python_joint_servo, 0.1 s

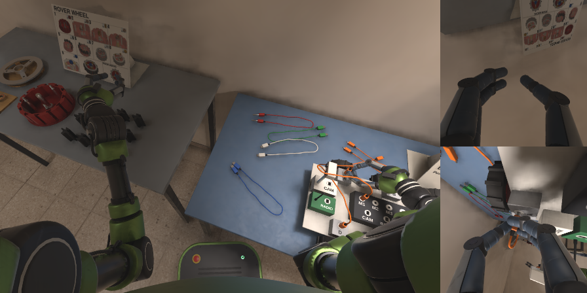R joints 70 0 102 71 -81 151, 390 -491 937, 55 53 -65, -83 45 -33, 0, tips 0 -11 145, 12 -2 142, -12 11 146. L joints 11 1 123 -40 -38 -87, 647 342 1155, 96 -3 -27, 14 90 40, 21, tips 0 20 145, 12 -18 146, -12 -19 147. Torso joints 658. Base. Head -1 60. Camera 99 -2 1647, 50 -1 -87, -3 -100 0
right.servo_j([1.224, -0.005, 1.786, 1.237, -1.419, 2.630])
right.gripper.move(0.000)
right.move_thumb(0.000, -0.011, 0.145)
right.move_index(0.012, -0.002, 0.142)
right.move_middle(-0.012, 0.011, 0.146)
left.servo_j([0.187, 0.012, 2.155, -0.698, -0.661, -1.510])
left.gripper.move(0.021)
left.move_thumb(0.000, 0.020, 0.145)
left.move_index(0.012, -0.018, 0.146)
left.move_middle(-0.012, -0.019, 0.147)
torso.move(0.658)
base.move(0.000, 0.000, 0.000)
head.move(-0.026, 1.047)

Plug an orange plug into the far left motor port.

right.servo_j([1.227, -0.003, 1.770, 1.238, -1.418, 2.615])
right.move_thumb(0.000, 0.002, 0.139)
right.move_index(0.012, -0.005, 0.141)
right.move_middle(-0.012, -0.006, 0.139)
left.servo_j([0.186, 0.013, 2.154, -0.699, -0.661, -1.510])
left.move_thumb(0.000, 0.019, 0.146)
